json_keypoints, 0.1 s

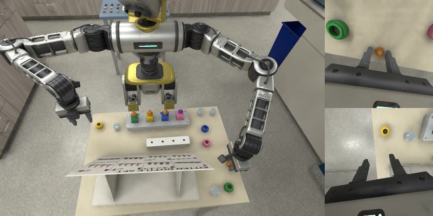R 337 -287 986, 0 0 -100, -20 98 0, 52. L 512 337 857, 0 0 -100, -100 -2 0, 34. Base. Camera 747 8 1614, -59 6 -81, 7 100 2
{"right": {"points": [338.0, -286.5, 1106.4, 344.6, -322.3, 986.5, 330.2, -251.4, 986.3]}, "left": {"points": [512.5, 337.4, 977.1, 485.3, 336.8, 857.2, 539.5, 338.0, 857.1]}, "base": [0.0, 0.0, 0.000]}

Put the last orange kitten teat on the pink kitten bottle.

{"left": {"points": [512.6, 337.5, 977.1, 497.9, 337.0, 857.1, 527.2, 337.7, 857.1]}}
